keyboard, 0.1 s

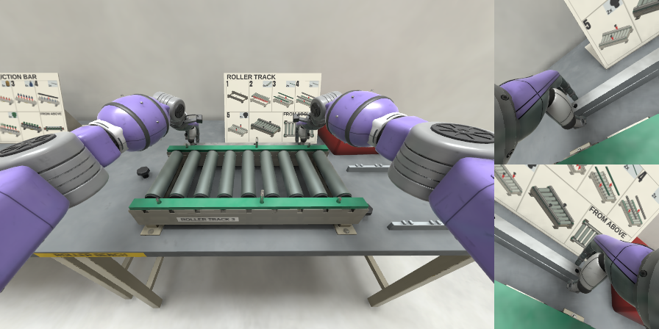R 211 360 574, 0 100 0, 0 0 100, 23, tips 15 20 124, 15 73 125, 6 43 74, -10 40 66. L -209 361 571, 0 100 0, 0 0 -100, 24, tips 15 -20 124, 15 -74 125, 6 -43 75, -10 -40 66. Base. Head 0 39. Camera 1203, 0 63 78, 100 0 0

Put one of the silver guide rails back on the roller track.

R> x5 thumb 0 1 0 index 0 -2 0 L> x5 thumb 0 -1 0 index 0 2 0
